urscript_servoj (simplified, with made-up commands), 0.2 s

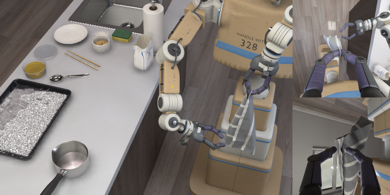R joints 85 18 -120 46 -21 72 -43, 465 -87 977, -29 81 -50, -94 -34 0, 23, tips 0 -20 146, 0 20 147. L joints 149 -6 -127 83 -30 50 -66, 408 -18 1215, 17 -24 -96, 5 -97 25, 0, tips 0 4 147, 0 -8 146. Torso joints 554. Camera 1513 -12 2239, -66 -24 -71, -32 95 -2
right: servoj([1.4849, 0.3060, -2.0872, 0.7978, -0.3664, 1.2529, -0.7460])
right: rq_move(208)
right: set_thumb([0.000, -0.020, 0.146])
right: set_index([0.000, 0.020, 0.147])
left: servoj([2.6025, -0.1079, -2.2228, 1.4511, -0.5192, 0.8737, -1.1526])
left: rq_move(255)
left: set_thumb([0.000, 0.004, 0.147])
left: set_index([0.000, -0.008, 0.146])
set_torso([0.554])

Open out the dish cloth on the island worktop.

right: servoj([1.4804, 0.2902, -2.0767, 0.7987, -0.3681, 1.2362, -0.7380])
right: rq_move(207)
right: set_index([0.000, 0.020, 0.146])
left: servoj([2.6026, -0.1077, -2.2230, 1.4511, -0.5189, 0.8739, -1.1534])
left: set_thumb([0.000, -0.030, 0.122])
left: set_index([0.000, 0.035, 0.113])
